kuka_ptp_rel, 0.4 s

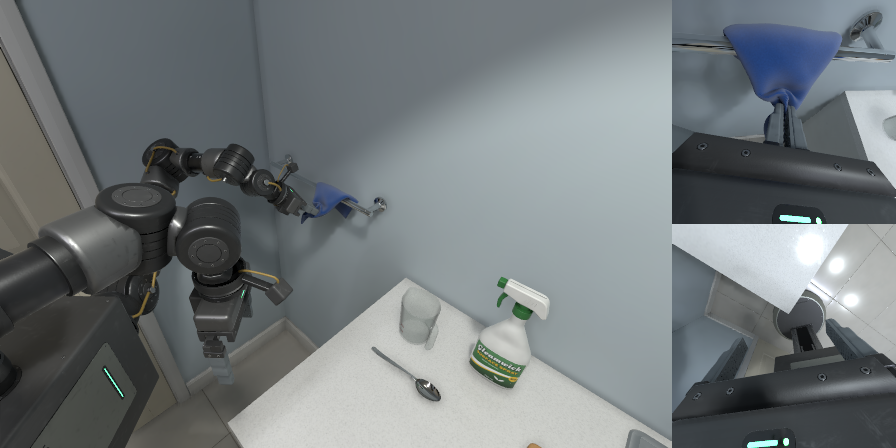R joints 161 -12 -117 81 -49 74 -164, 379 77 1175, 0 0 -100, 0 -100 0, 110. L joints 14 116 5 120 -69 -12 151, 461 610 1092, 68 39 -63, 50 -87 0, 4. Torso joints 593. Camera 532 -240 1618, 0 83 -56, 100 1 2

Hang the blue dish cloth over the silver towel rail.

L: PTP_REL {A1 0.20, A2 -0.24, A3 -0.12, A4 -0.11, A5 0.08, A6 0.00, A7 -0.57}
L: GRIP(55.2)
